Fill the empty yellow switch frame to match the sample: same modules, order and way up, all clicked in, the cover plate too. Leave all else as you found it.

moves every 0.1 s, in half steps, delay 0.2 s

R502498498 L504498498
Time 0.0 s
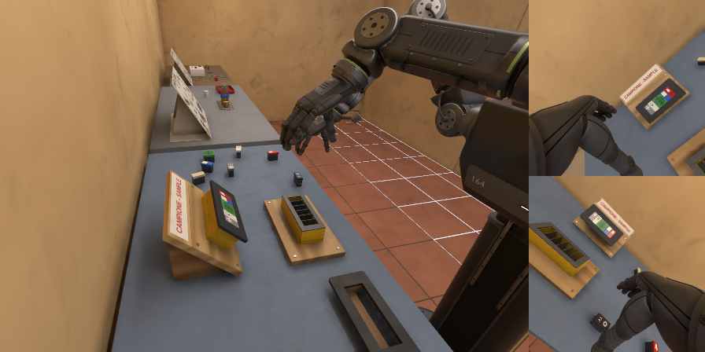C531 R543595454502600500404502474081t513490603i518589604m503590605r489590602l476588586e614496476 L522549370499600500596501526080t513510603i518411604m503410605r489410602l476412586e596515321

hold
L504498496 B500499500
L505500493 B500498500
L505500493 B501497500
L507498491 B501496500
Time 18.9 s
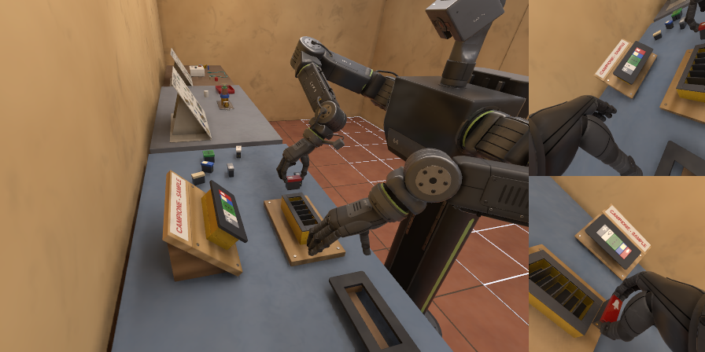C531 R524603421502600501403502474038t513513605i519564605m506564605r491536547l482535543e536527497 L536590341499600500599501485080t513510603i518411604m503410605r489410602l476412586e630544311

R506510485
R505504493
Rt501528492i500485497
hold
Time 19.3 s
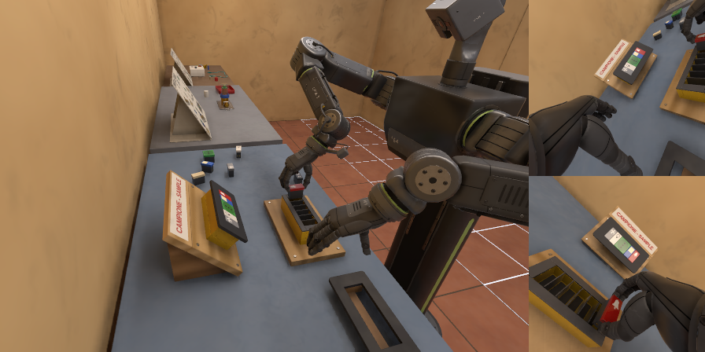C531 R526606415502600501403502474038t513513605i519564605m506564605r491536547l482535543e535528490 L536590341499600500599501485080t513510603i518411604m503410605r489410602l476412586e630544311

hold
hold
hold
R500500504
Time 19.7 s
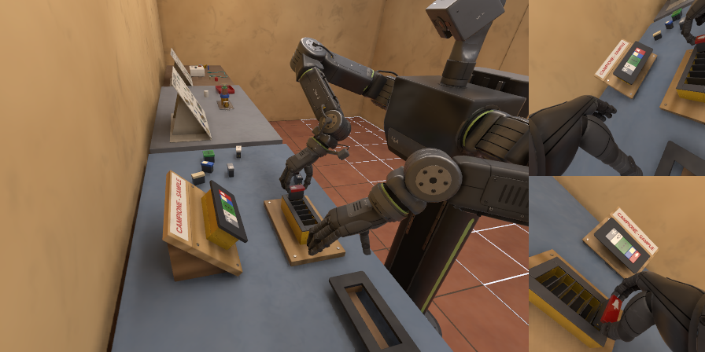C531 R526606415502600500403502474038t512513604i520564605m506565605r491536547l482535543e535528489 L536590341499600500599501485080t513510603i518411604m503410605r489410602l476412586e630544311

hold
hold
R500498504t504528492m499487496
hold
hold
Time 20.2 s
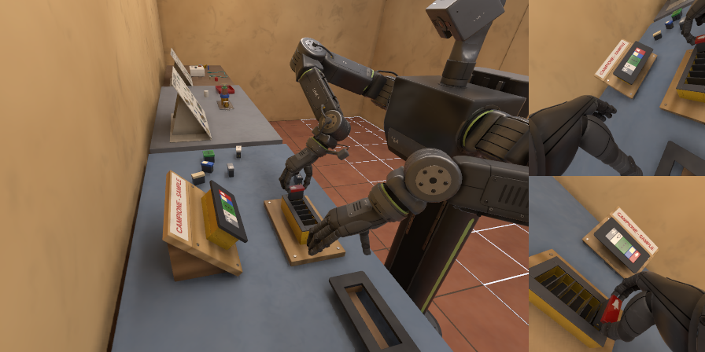C531 R526606415502600500403502474038t511514604i520564605m506565605r491536547l482535543e535528489 L536590341499600500599501485080t513510603i518411604m503410605r489410602l476412586e630544311

hold
R502500502500504500500
R502500502500506500500
R502502502502508500500
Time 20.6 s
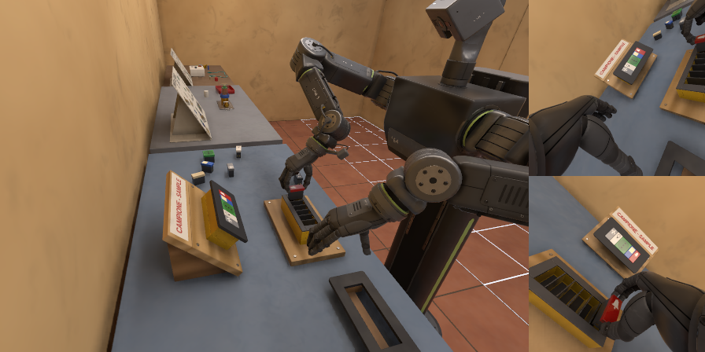C531 R526606415502600500403502474038t513514604i520564605m506565605r491536547l482535543e535528490 L536590341499600500599501485080t513510603i518411604m503410605r489410602l476412586e630544311

R500502502
R500504502
R498504502
R500506502
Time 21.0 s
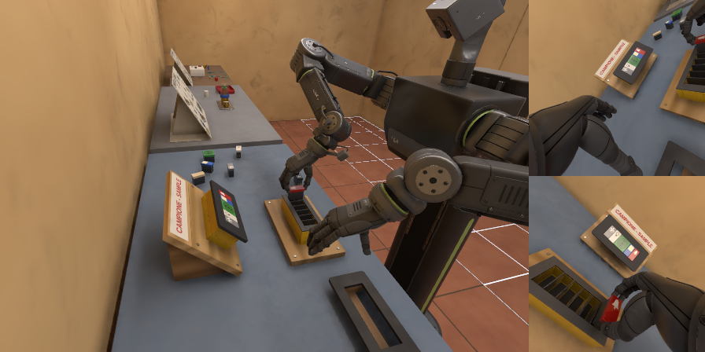C531 R526607415502600501403503478038t513514604i520564605m506565605r491536547l482535543e535528488 L536590341499600500599501485080t513510603i518411604m503410605r489410602l476412586e630544311

R500506502
R500508502
R500510502
R500510504
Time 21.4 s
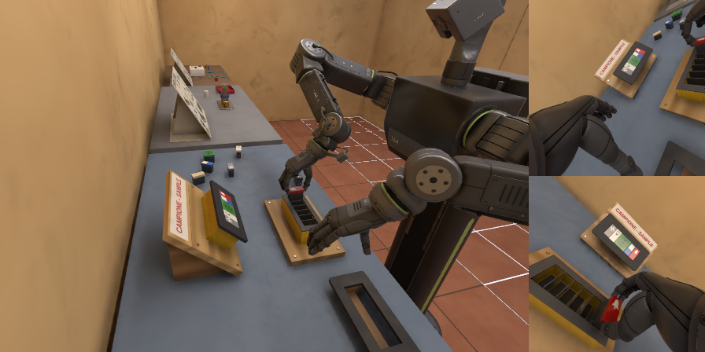C531 R526608415502600501403503478038t512513604i520564605m506564605r491536547l482535543e534529488 L536590341499600500599501485080t513510603i518411604m503410605r489410602l476412586e630544311

R500510504
R500510502
R500510500t504529492i498485497
R500512500
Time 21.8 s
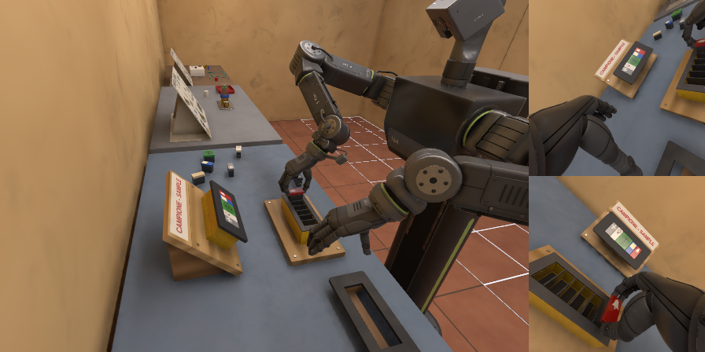C531 R526609415502600501403503478038t512513604i520564605m506564605r491536547l482535543e534530488 L536590341499600500599501485080t513510603i518411604m503410605r489410602l476412586e630544311

R500498502
hold
hold
hold
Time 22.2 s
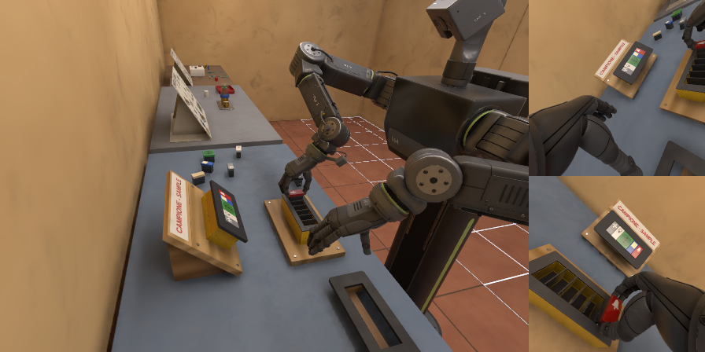C531 R526610415502600501403503478038t513513605i520564605m506564605r491536547l482535543e534531487 L536590341499600500599501485080t513510603i518411604m503410605r489410602l476412586e630544311

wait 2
R500496502498500502500
R500498502
R502500502498500502500
R502502502
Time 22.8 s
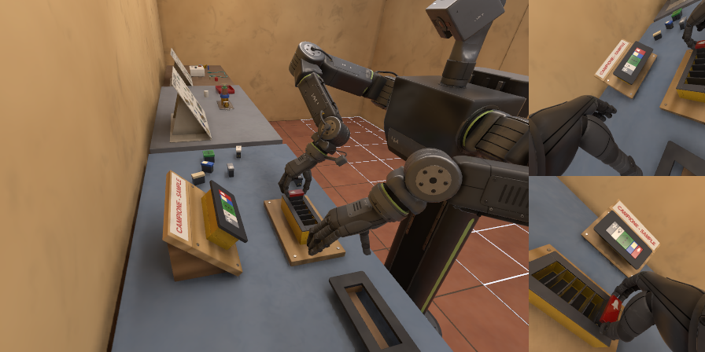C531 R526610415502600501403503477038t513513605i520564605m505564605r491536547l482535543e534531487 L536590341499600500599501485080t513510603i518411604m503410605r489410602l476412586e630544311

R500504502
R500506502
R500508502
R500510502
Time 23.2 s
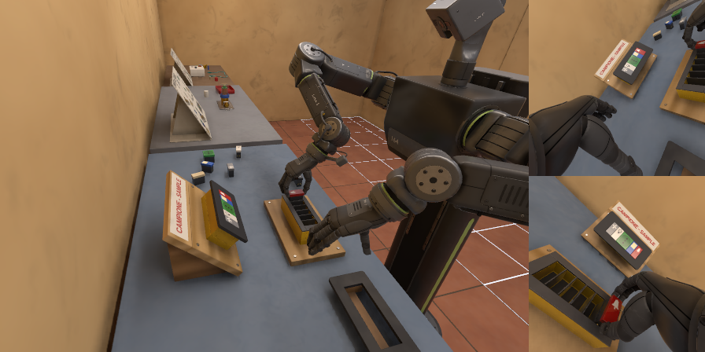C531 R526610415502600501403502477038t513513605i520564605m505564605r491536547l482535543e534531487 L536590341499600500599501485080t513510603i518411604m503410605r489410602l476412586e630544311

R500512502
R500512502
R500512502
R500514502
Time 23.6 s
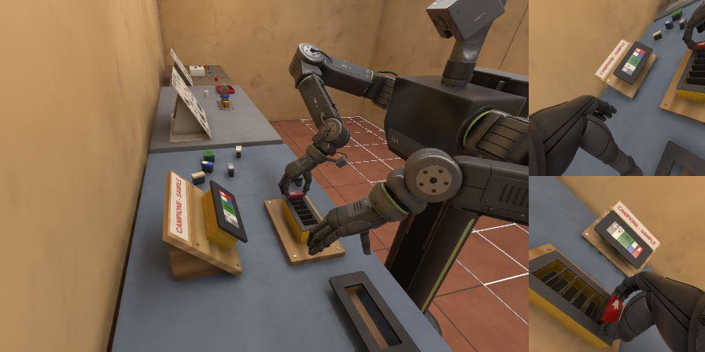C531 R526611415501600501403502477038t513513605i520563605m505564605r491536547l482535543e534532487 L536590341499600500599501485080t513510603i518411604m503410605r489410602l476412586e630544311

R500514502
R500516504
R500516504
hold
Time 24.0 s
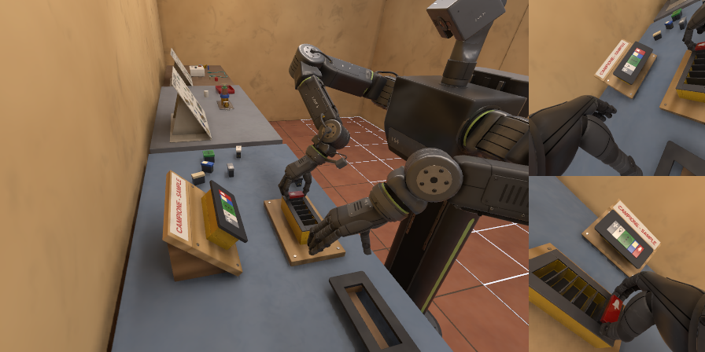C531 R526612415501600500403501477038t513513605i520563605m505564605r491536547l482535543e533533487 L537590341499600500599501485080t513510603i518411604m503410605r489410602l476412586e630544311

R500512502
hold
R502512502500500500500
hold
hold
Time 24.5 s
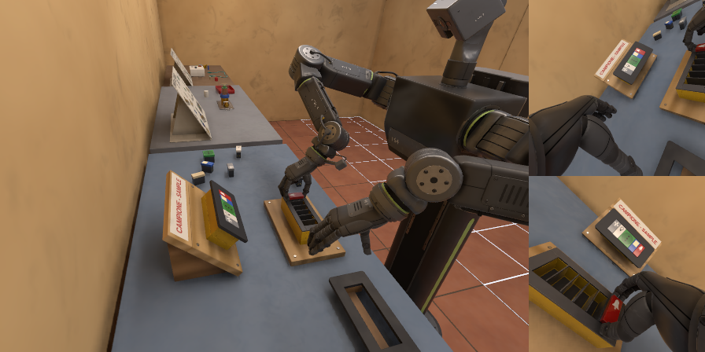C531 R526613415501600500403501477038t513513605i520563605m505564605r491536547l482535543e533533487 L537590341499600500599501485080t513510603i518411604m503410605r489410602l476412586e630544311

hold
Rt505540485i498480494m499483494
Rt506542483i498479494m499482493
hold
R500514502
R500516502
hold
R500518502t505542483i499479494m500481493
R500520504
